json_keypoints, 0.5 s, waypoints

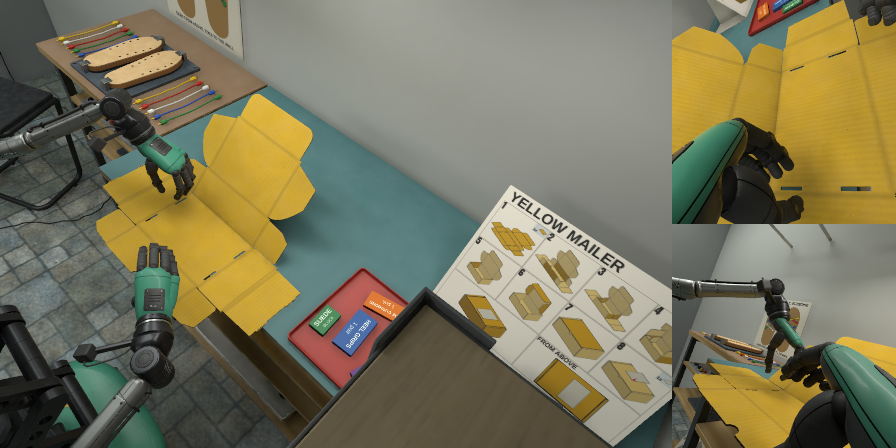R 369 -76 59, 23 75 -62, 52 45 73, 83, tips 15 -2 124, 21 96 125, 4 96 125, -13 97 122, -27 95 107. L 528 102 52, -8 2 -100, -49 87 6, 26, tips 15 -26 124, 21 -67 125, 4 -67 125, -12 -68 122, -27 -70 109. Base. Camera 254 -634 826, 50 40 -76, 71 -70 10
{"right": {"points": [341.5, -165.6, 134.0, 342.2, -98.8, 21.7, 396.0, -52.7, 97.1], "thumb": [15.1, -2.5, 124.1], "index": [21.3, 95.7, 125.4], "middle": [4.2, 96.2, 125.0], "ring": [-12.5, 96.7, 121.7], "little": [-27.2, 94.9, 107.0]}, "left": {"points": [537.6, 99.0, 171.1, 516.8, 121.6, 52.9, 539.6, 81.5, 50.2], "thumb": [15.0, -26.1, 124.4], "index": [21.3, -67.5, 125.2], "middle": [4.2, -67.1, 125.0], "ring": [-12.2, -67.8, 121.9], "little": [-27.2, -70.0, 109.3]}, "base": [0.0, 0.0, 0.000]}

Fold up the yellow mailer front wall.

{"right": {"points": [312.0, -187.8, 84.1, 339.3, -100.1, -8.9, 384.8, -79.2, 82.2], "thumb": [15.1, -2.4, 124.1], "index": [21.3, 95.8, 125.4], "middle": [4.1, 96.9, 125.6], "ring": [-12.5, 96.9, 121.7], "little": [-27.8, 96.2, 106.4]}, "left": {"points": [540.7, 42.5, 143.1, 520.7, 84.8, 30.2, 539.9, 43.9, 20.9], "thumb": [15.2, -26.0, 124.4], "index": [21.3, -66.8, 125.3], "middle": [4.2, -66.4, 125.0], "ring": [-12.3, -67.7, 121.9], "little": [-27.2, -70.0, 109.5]}}
